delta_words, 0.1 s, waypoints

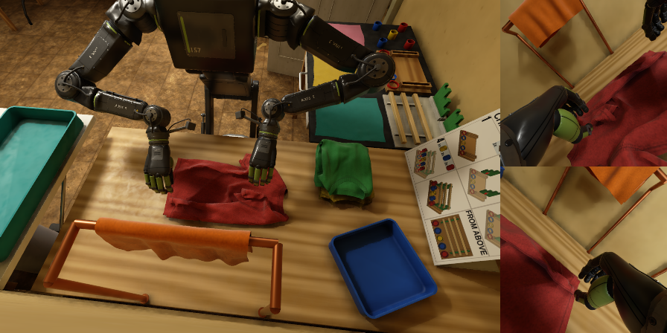R -260 731 369, 2 95 -32, 6 -32 -95, 22, tips 15 28 124, 21 65 125, 4 65 125, -13 66 122, -28 68 110. L 19 724 396, -8 95 -30, 24 31 92, 22, tips 15 -28 124, 21 -65 125, 4 -66 125, -13 -66 121, -27 -68 109. Base. Camera 812, 0 86 52, 100 0 0

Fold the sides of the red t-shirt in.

R down 2 near 2 tipaway 0 close 1t500500500m500500500r500500500l500500500 L near 2 tipaway 0 close 1t500501500m500499500l500500500 B477500500
